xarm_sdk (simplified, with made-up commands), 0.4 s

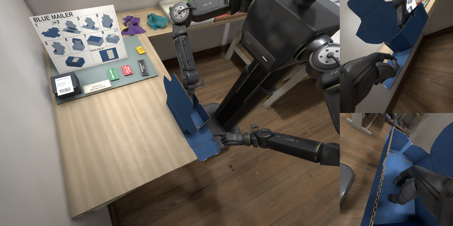R 392 -11 800, -7 -17 -98, 38 91 -19, 31, tips 13 17 104, 17 60 106, 3 61 105, -11 62 102, -23 63 92. L 311 239 801, 23 -14 -96, -78 56 -27, 0, tips 28 -66 79, 24 -92 102, 5 -34 54, -8 -31 49, -19 -31 46. Base. Camera 752 354 1597, -28 -41 -87, -90 42 9
right.set_servo_cartesian([392.3, -11.0, 799.5, -169.3, 0.0, 157.3])
right.set_gripper_position(323)
right.move_thumb(12.8, 17.5, 104.0)
right.move_index(17.1, 60.0, 106.2)
right.move_middle(3.2, 61.4, 104.9)
right.move_ring(-10.7, 61.7, 102.0)
right.move_little(-23.0, 62.8, 91.9)
left.set_servo_cartesian([311.1, 239.2, 800.9, -164.2, 1.0, -125.2])
left.set_gripper_position(0)
left.move_thumb(27.5, -65.5, 79.2)
left.move_index(24.3, -92.2, 101.8)
left.move_middle(4.5, -34.1, 53.5)
left.move_ring(-8.3, -31.3, 49.2)
left.move_little(-18.6, -31.0, 46.1)
base.move(0.0, 0.0, 0.0)

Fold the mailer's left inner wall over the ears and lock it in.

right.set_servo_cartesian([392.0, -14.0, 789.5, -168.0, 0.1, 157.2])
right.set_gripper_position(413)
right.move_thumb(13.3, 16.5, 104.5)
right.move_index(18.3, 77.4, 105.7)
right.move_middle(3.2, 60.7, 105.2)
right.move_ring(-10.7, 61.9, 102.1)
left.set_servo_cartesian([258.8, 213.3, 781.9, -142.3, 0.2, -112.7])
left.set_gripper_position(5)
left.move_thumb(27.5, -66.0, 79.5)
left.move_index(24.5, -92.7, 102.0)
left.move_middle(4.6, -34.3, 53.5)
left.move_ring(-8.3, -30.9, 49.8)
left.move_little(-18.4, -31.0, 46.0)
base.move(0.1, 0.0, 0.0)
